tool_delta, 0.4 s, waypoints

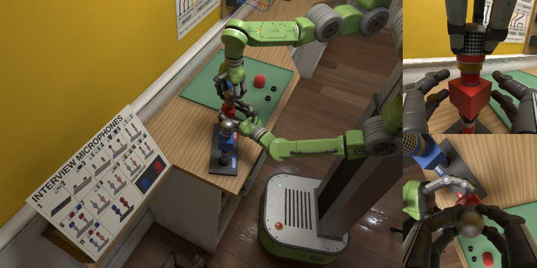R 109 719 803, 0 100 0, -74 0 68, 17, tips 19 -16 146, 18 17 146, -18 18 146, -18 -17 146. L 112 787 800, -63 0 78, 78 0 63, 67, tips 18 43 147, 18 -40 147, -18 -44 147, -18 45 147. Base. Camera 946, 0 76 65, 100 0 0

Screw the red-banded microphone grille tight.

R500500499500500500485t499517493i500473487m500474488r500527487 L500500500500500500486t500492500i500508500m500500500r500500500 B500500500
